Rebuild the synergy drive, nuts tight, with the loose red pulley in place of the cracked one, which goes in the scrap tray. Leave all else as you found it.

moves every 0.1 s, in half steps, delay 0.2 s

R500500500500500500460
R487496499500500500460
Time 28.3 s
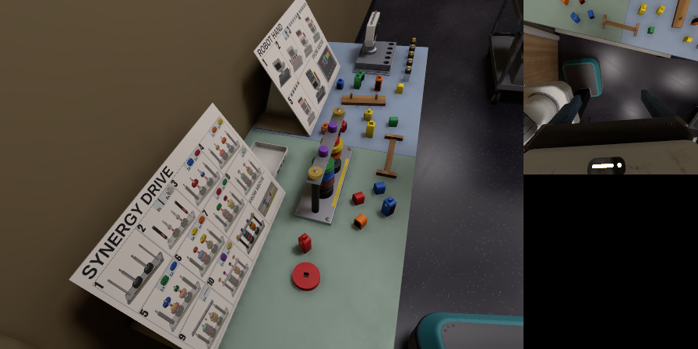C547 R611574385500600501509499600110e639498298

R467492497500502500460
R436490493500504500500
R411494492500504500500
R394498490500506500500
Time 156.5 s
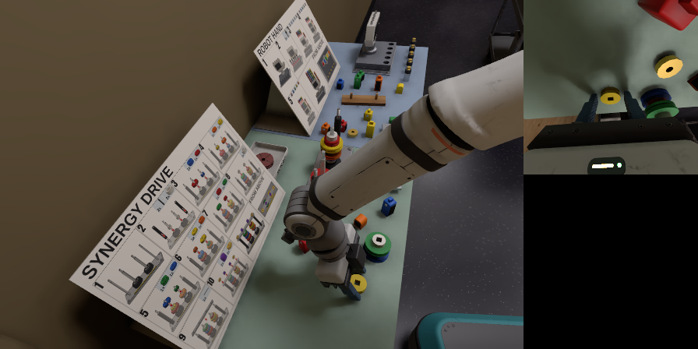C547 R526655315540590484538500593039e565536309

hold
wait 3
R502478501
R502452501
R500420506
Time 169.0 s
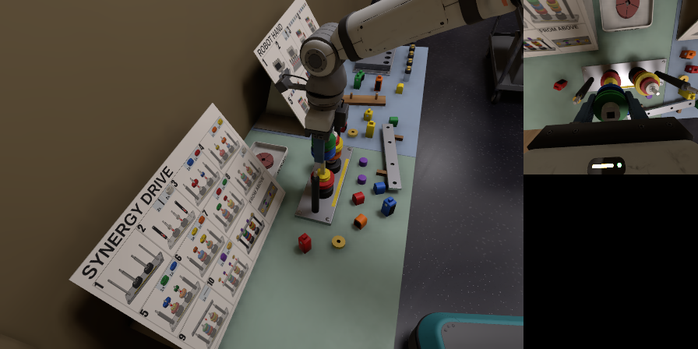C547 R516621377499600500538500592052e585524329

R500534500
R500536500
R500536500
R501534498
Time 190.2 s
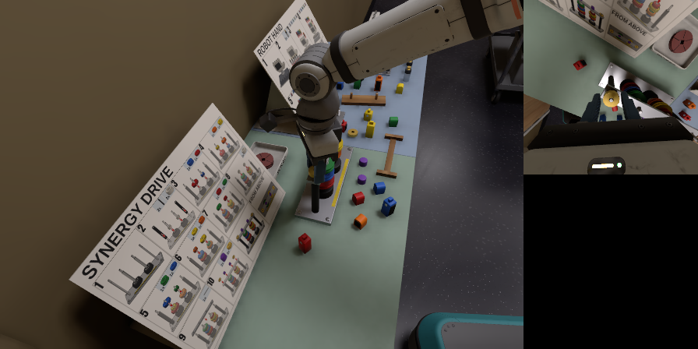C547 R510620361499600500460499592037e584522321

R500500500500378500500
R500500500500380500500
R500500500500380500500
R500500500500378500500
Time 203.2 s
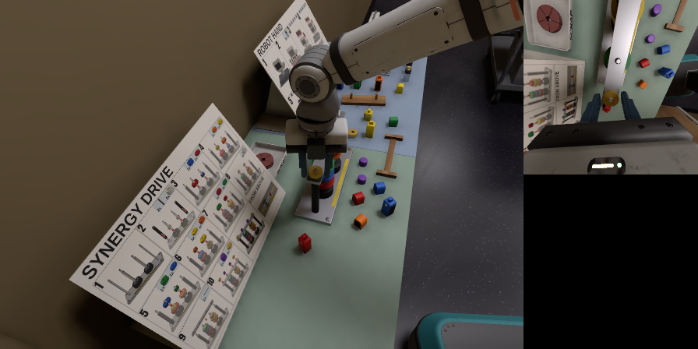C547 R510621361499600501600501510037e584522321

R501500498500378500500
R502500501498380499500
R502500501500380500500
R500500500500378500500
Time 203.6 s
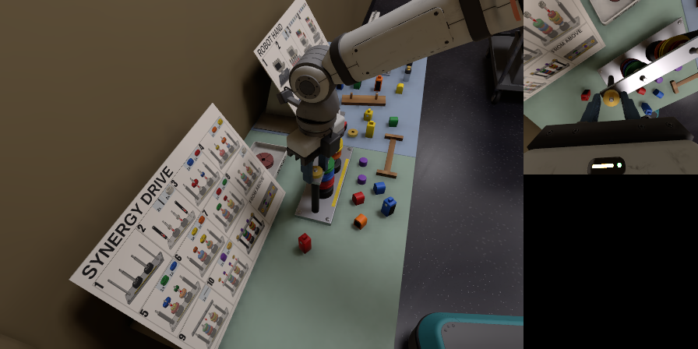C547 R510620361499600500559500581037e584522321

R500500500500378500500
R500500500501378498500
R500500500501380498500
R500498500500380500500
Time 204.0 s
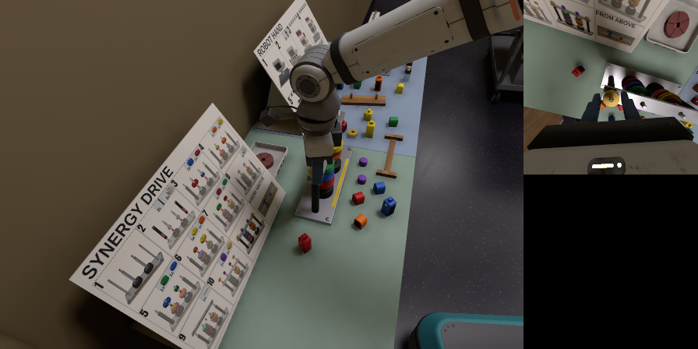C547 R510621361499600500480500598037e584522321

R500498500500380500500
R500498500500378500500
R500500500500378500500
R500500500500378500500
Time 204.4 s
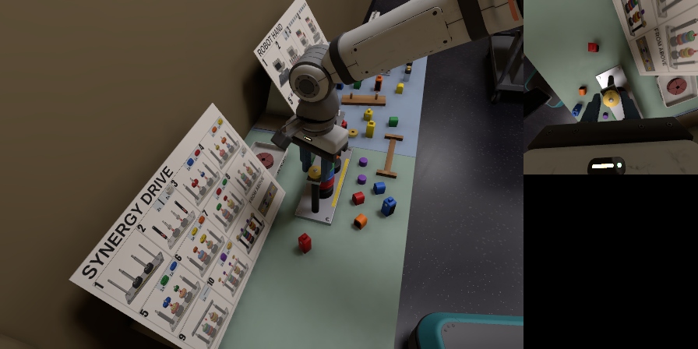C547 R510620361499600500414499551037e584522321

R500500500500378500500
R500500500500382500500
R500500500500400500500
R500500500500422500463
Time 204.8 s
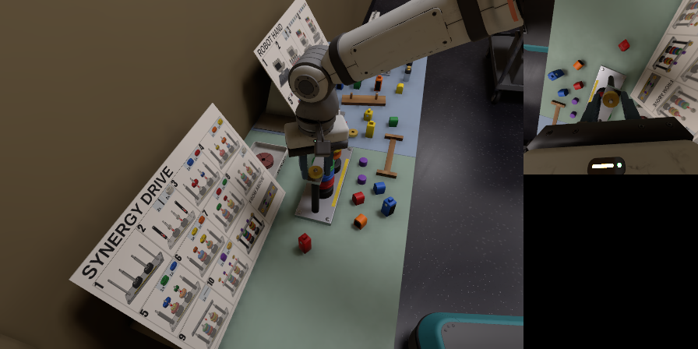C547 R510621361499600500404500471037e584522321

R500498500500454500500
hold
hold
hold
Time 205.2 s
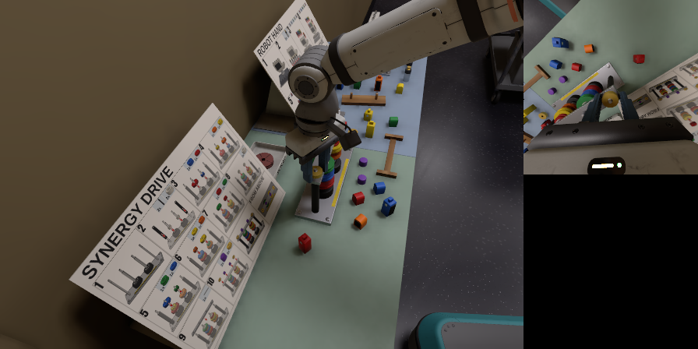C547 R510620361500600500422500438028e584522321

hold
R500500500499504502500
R500500500499526502500
R500500500499554502500
R500500500499586502500
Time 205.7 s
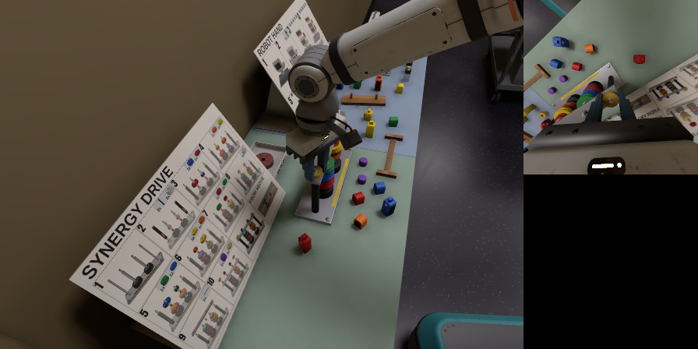C547 R510620361499600500420500440027e584522321

R500500500499608502500
R500500500499620502500
R500500500500622500500
R500500500500622500500
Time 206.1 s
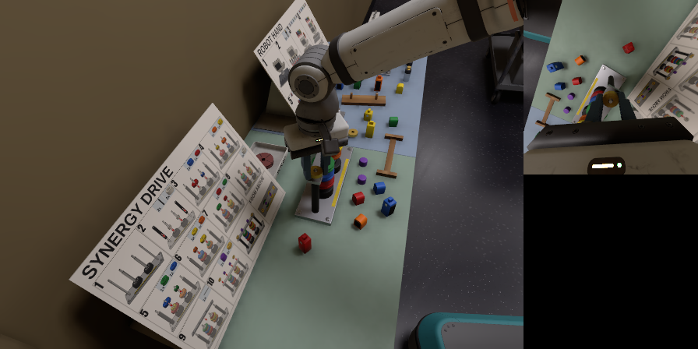C547 R510621361499600500400499497027e584522321

R502500501502620501500
R503500499502620501500
R503500499500622500500
R503500499500622500500
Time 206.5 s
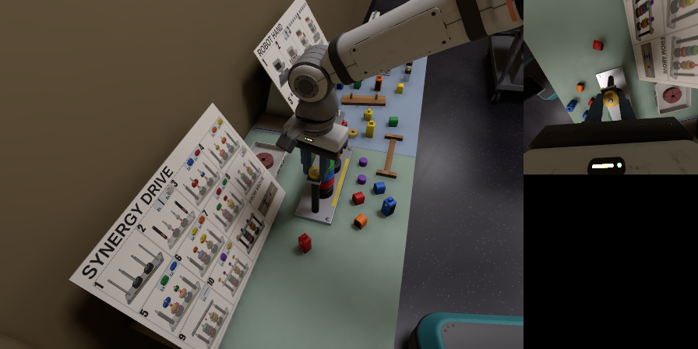C547 R510621361499600500431499572027e584522321

R503500499500622500500
R503500499500620500500
R503500499502622501500
R503500499502622501500
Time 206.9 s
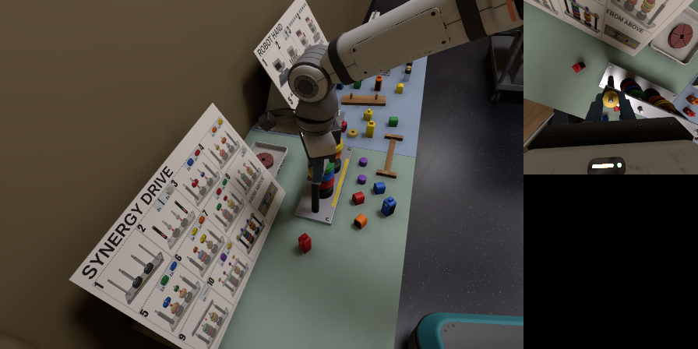C547 R510621361499600500507500600027e584522321

R503500497500622500500
R503500497500620500500
R501500496500620500500
R501500496500622500500
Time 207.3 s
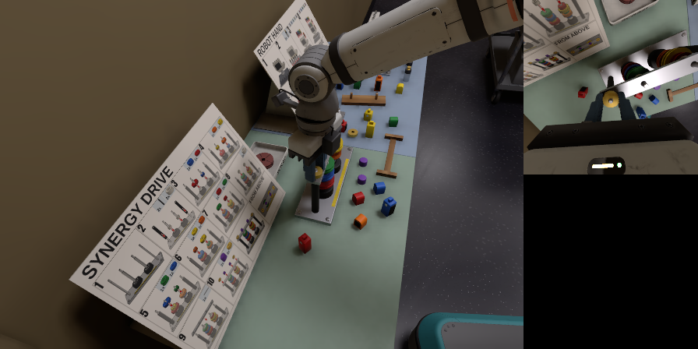C547 R510621362499600501579500561027e584522321

R501500496500622500500
R501500496500622500500
R501500496500620500500
R501500496500620500500
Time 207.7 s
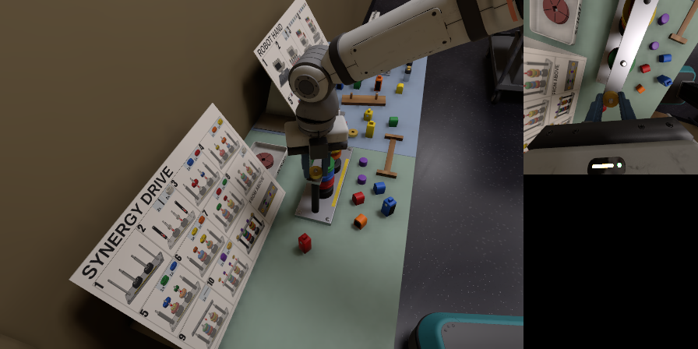C547 R510621362499600501598501483027e584522321

R501500496500622500500
R500500496500622500500
R499500497500618500500
R499500497500600500500
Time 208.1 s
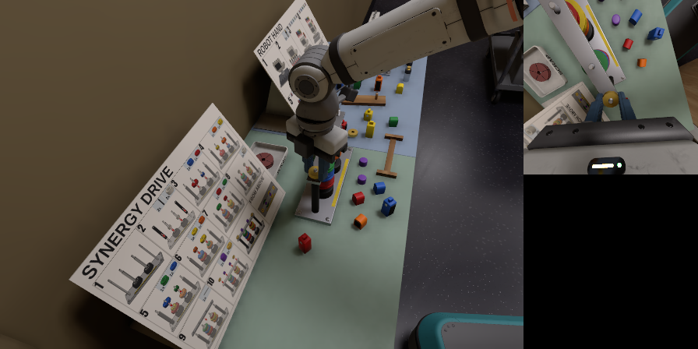C547 R510621362499600500553501415027e584522321

R499500497500578500500
R499500497500546500500
hold
hold
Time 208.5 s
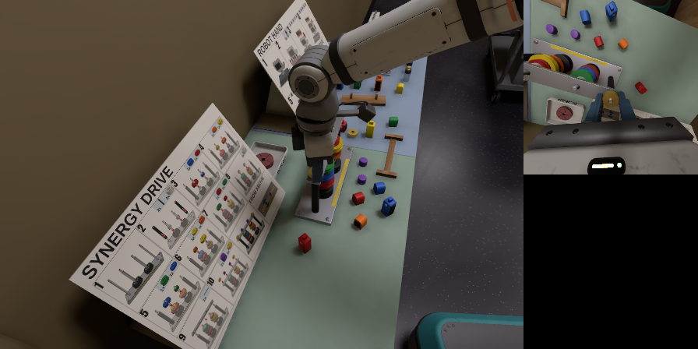C547 R510621361499600500492500400027e583522321

hold
R499500497500500500510
hold
hold
hold
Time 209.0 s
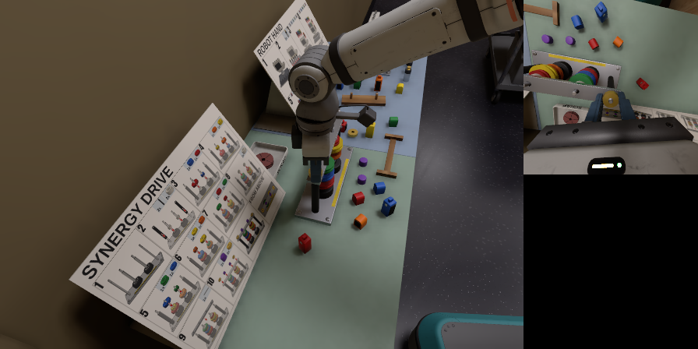C547 R510621361499600500488500401027e584522321

hold
hold
R502500501500484500500
R502500501500460500500
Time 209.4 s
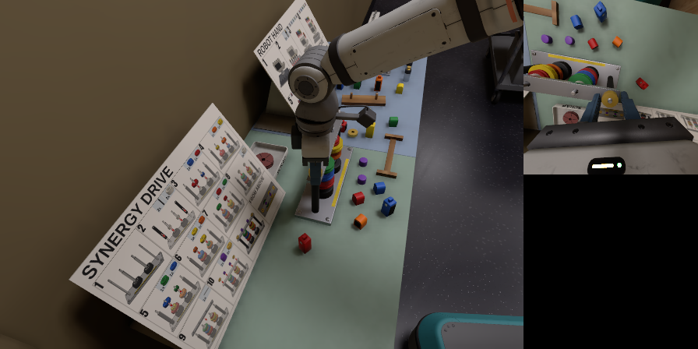C547 R510621361500600500488500401037e583522321

R500498500500428500500
R500498500500402500500
R500500500500386500500
R500500500500380500500
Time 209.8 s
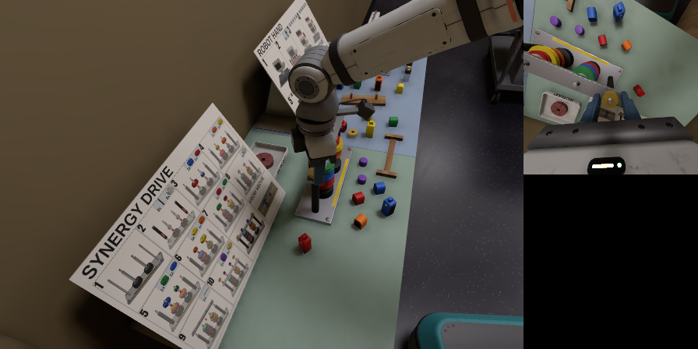C547 R510621361500600500531500405037e583522321

R500500500500378500500
R500500500500378500500
R502500501500380500500
R500498500500380500500
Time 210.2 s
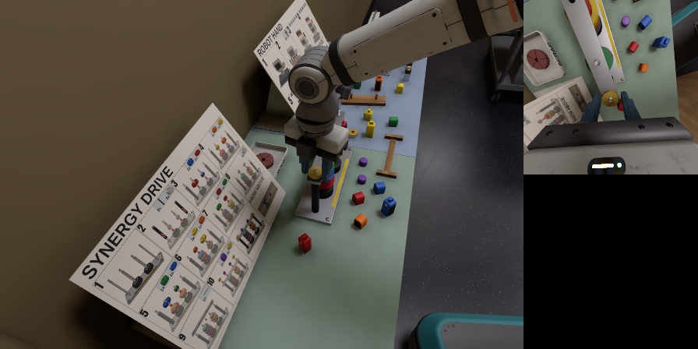C547 R510621361499600501591501459037e584522321

R500498500500378500500
R500500500500378500500
R502500501500378500500
R500500500501380498500
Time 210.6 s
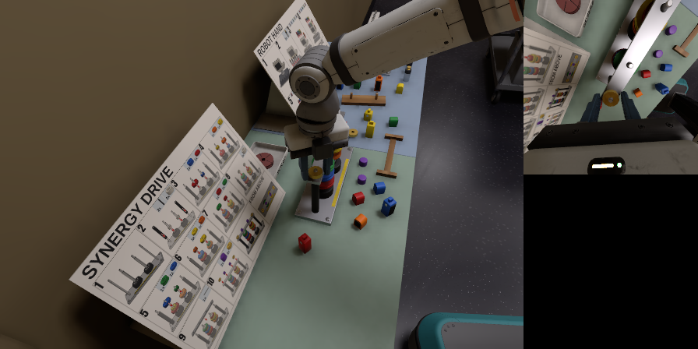C547 R510621361499600501592501540037e584522321

R500500500501380498500
R501500498501378498500
R500500500500378500500
R500498500500378500500
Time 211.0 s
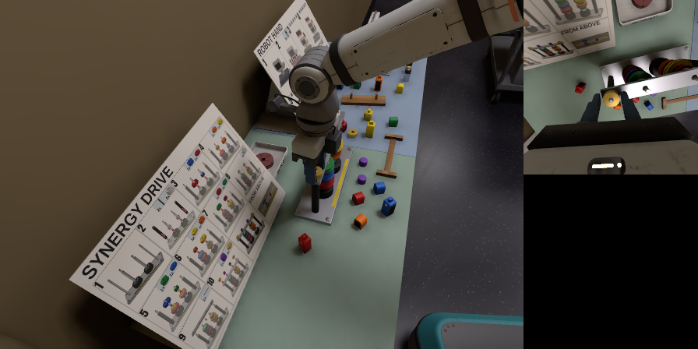C547 R510621361499600501532500595037e584522321

R500500500500380500500
R500500500500380500500
R502500501500378500500
R500498500500378500500
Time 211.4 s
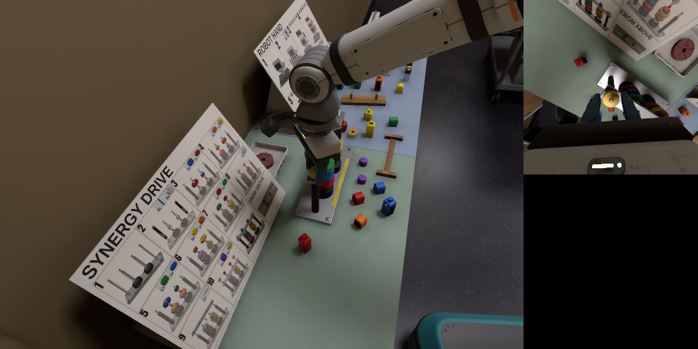C547 R510621361499600500451499587037e584522321

R500500500501378498500
R500500500500380500500
R500500500500380500500
R500498500500380500500
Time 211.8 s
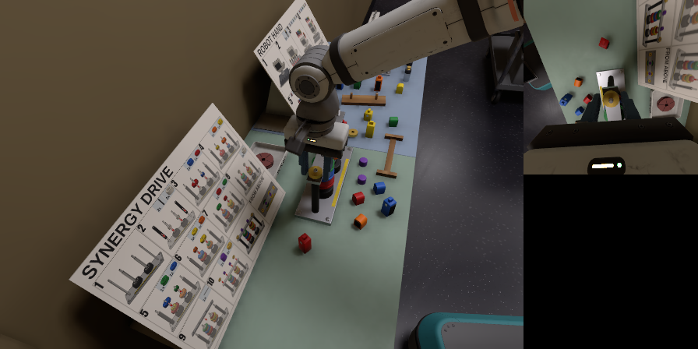C547 R510621361499600500402499522037e584522321

R501498498500388500500
R500500500500408500500
R502500501500438500463
R500500500500470500500
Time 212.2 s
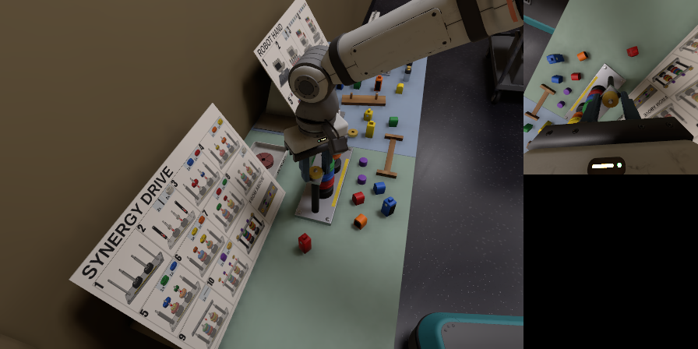C547 R510621361499600500414499449037e584522321

hold
hold
hold
hold
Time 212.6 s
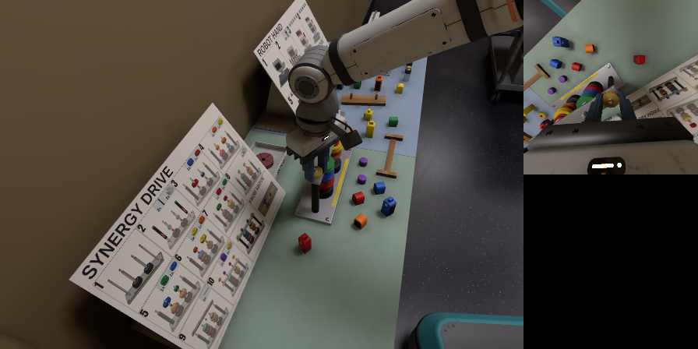C547 R510621361500600500421500438027e583522321

R500498500500514500500
R500498500500540500500
R500498500502570501500
R500500500502596501500
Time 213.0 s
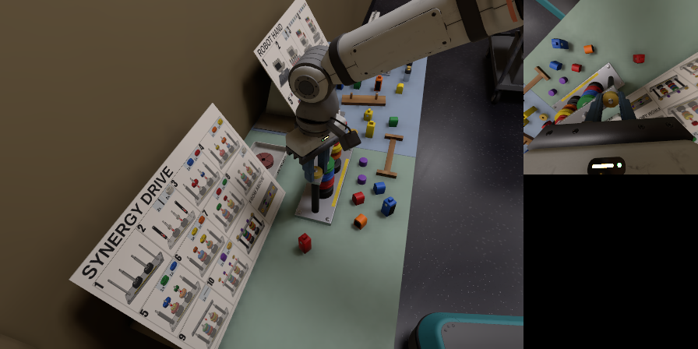C547 R510621361500600500415500447027e584522321

R500500500500612500500
R500500500500620500500
R500500500500620500500
R502500501500620500500
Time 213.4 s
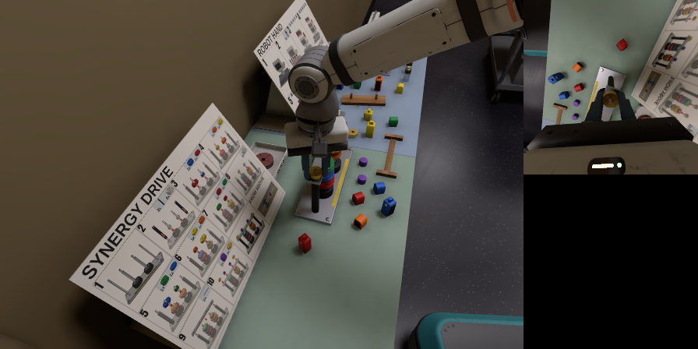C547 R510621361499600500401499517027e583522321

R502500501500620500500
R502500501500620500500
R503500499500620500500
R503500499500620500500
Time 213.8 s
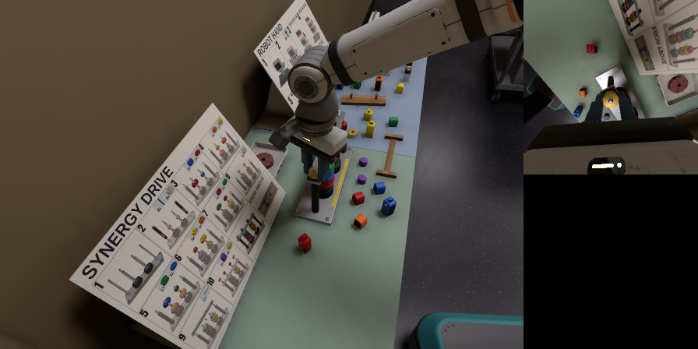C547 R510621361499600500445499584027e583522321

R503500499500620500500
R503500499500620500500
R503500497500620500500
R503500497500620500500
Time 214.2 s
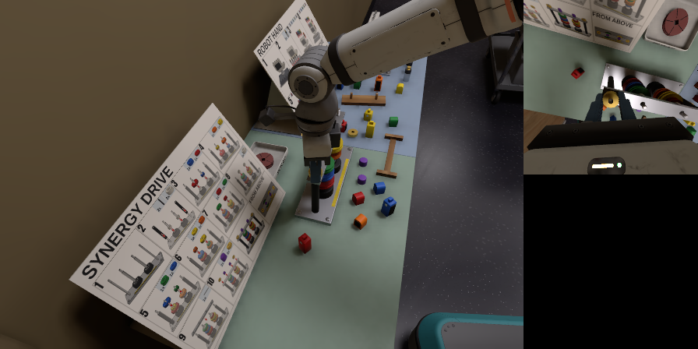C547 R510621362499600500525500597027e583522321

R503500497500620500500
R503500497500620500500
R503500497500620500500
R501500496500620500500
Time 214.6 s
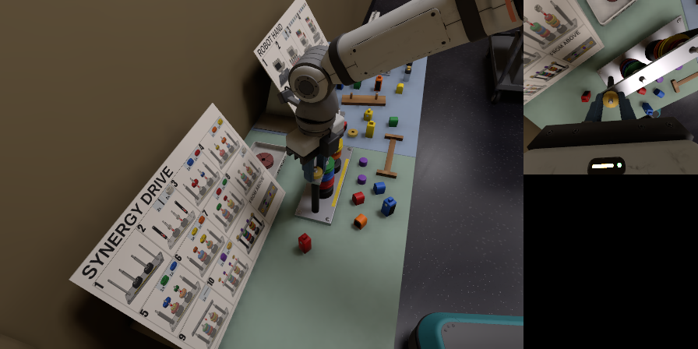C547 R510621362499600500588501548027e584522321

R501500496500610500500
R501500496500592500500
R501500498500566500500
R502500501500534500500
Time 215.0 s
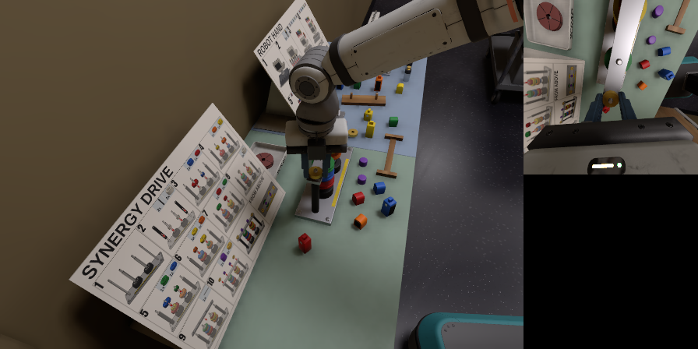C547 R510621361499600501597501478029e584522321

hold
R503500499500504500500
hold
hold
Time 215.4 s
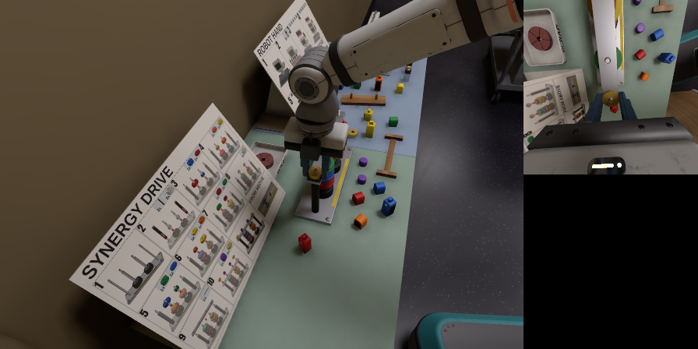C547 R510621361499600501593501464029e584522321

R502500501500502500517
hold
hold
hold
hold
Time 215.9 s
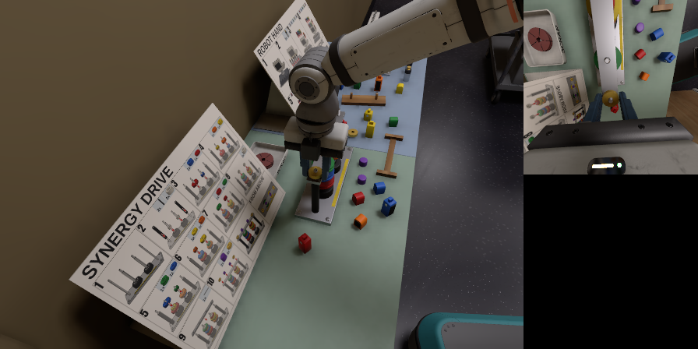C547 R510621361499600501593501463039e584522321

hold
R501496498
R501478498
R504462501500498500500
R522458520500490500500
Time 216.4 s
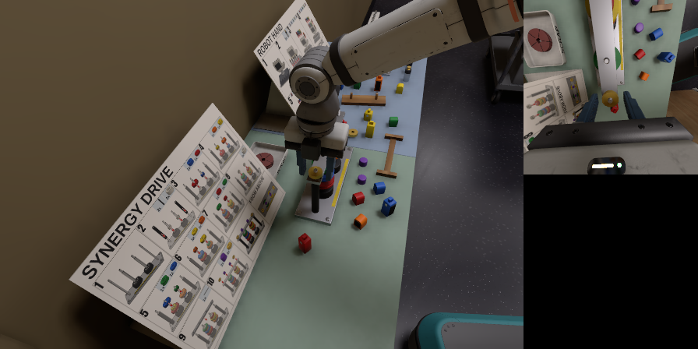C547 R510620361499600501593501463046e584522321

R546470542498480499500
R569482565498468499500
R581492578500456500500
R581498587500448500500
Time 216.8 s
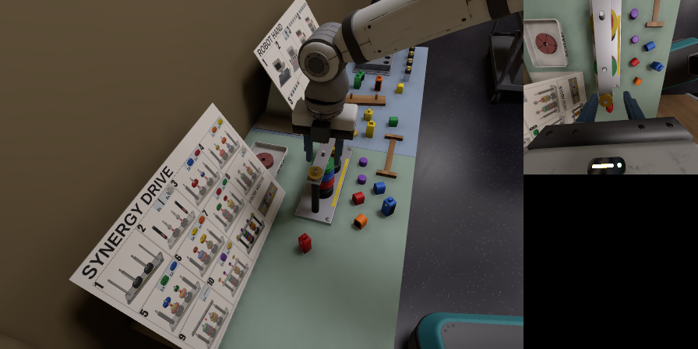C547 R518613368499600500597501475046e590518323

R577502592500442500500
R569508597500438500500
R563514601500434500500
R550520606501432498500
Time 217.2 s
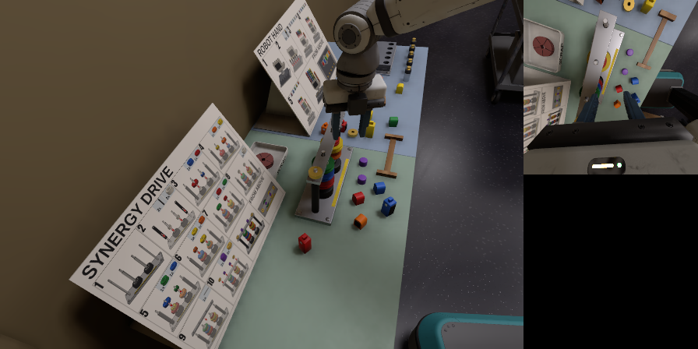C547 R534614386499600500599501513046e597517330

R542528610501432498500
R529536609502432501500
R524546607502434501500
R516560599502436501500
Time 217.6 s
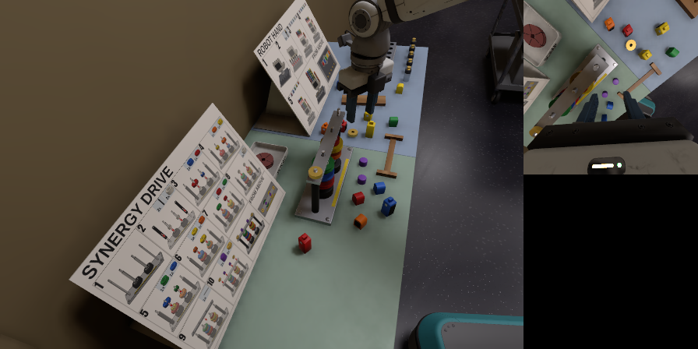C547 R543619407499600500583501556046e598524342

R511576591500440500500
R507592574502448501500
R504598555502454501500
R501588530502466501500
